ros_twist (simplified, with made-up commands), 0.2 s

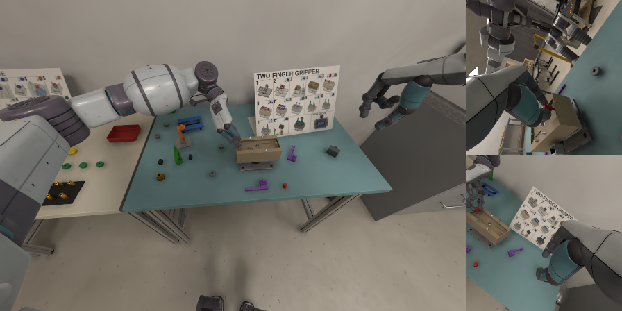R 614 -297 300, 0 0 -100, 90 43 0, 16, tips 21 33 154, 23 84 155, 9 54 93. L 626 76 132, -1 -58 -82, 95 26 -19, 2, tips 22 -42 152, 24 -73 155, 9 -56 79. Base. Head 11 51. Camera 203 14 560, 62 12 -77, 18 -98 0

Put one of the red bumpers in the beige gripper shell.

right_twist: {linear: {x: 0.000, y: 0.000, z: 0.000}, angular: {x: 0.00, y: 0.00, z: 0.00}}
right_gripper: {position: 0.016}
right_thumb: {thumb_x: 0.000, thumb_y: 0.000, thumb_z: 0.000}
right_index: {index_x: 0.000, index_y: 0.000, index_z: 0.000}
right_middle: {middle_x: 0.000, middle_y: 0.000, middle_z: 0.000}
left_twist: {linear: {x: -0.004, y: -0.004, z: -0.008}, angular: {x: -0.09, y: -0.09, z: -0.01}}
left_gripper: {position: 0.000}
left_thumb: {thumb_x: 0.000, thumb_y: 0.000, thumb_z: 0.000}
left_index: {index_x: 0.000, index_y: 0.000, index_z: 0.000}
left_middle: {middle_x: 0.000, middle_y: 0.000, middle_z: 0.000}
cmd_vel: {linear: {x: 0.000, y: 0.000}, angular: {z: 0.00}}
head: {pan: 0.00, tilt: 0.00}
